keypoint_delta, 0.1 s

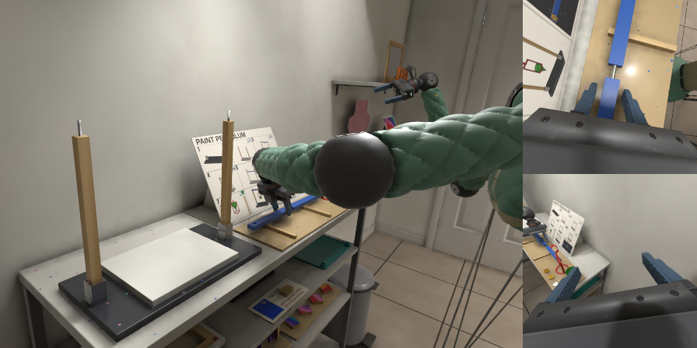R 548 58 1550, -94 34 -2, -15 -36 92, 110. L 94 427 1043, 31 87 39, 78 0 -62, 45. Base. Camera 465, 2 28 96, 100 -6 0

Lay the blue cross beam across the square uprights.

R500500500500500500500499499 L502507501499501500499501500 B500500500
